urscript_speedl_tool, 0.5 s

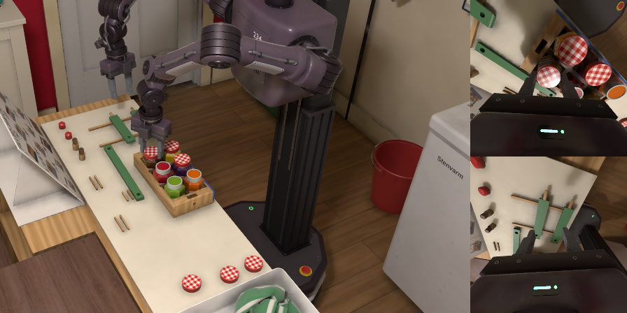R -290 1141 1665, 10 98 -15, 62 6 78, 55. L -168 1178 1417, 0 100 0, 91 0 -42, 48. Base. Camera 1280, 4 64 77, 100 -7 0

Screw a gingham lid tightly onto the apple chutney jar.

speedl(in_tool([0.000, 0.000, 0.000, 0.00, 0.00, 0.00]), a=5) # right
rq_move(127) # right
speedl(in_tool([-0.001, -0.001, 0.001, 0.00, 0.01, -0.11]), a=5) # left
rq_move(109) # left
set_base([0.000, 0.000, 0.000])
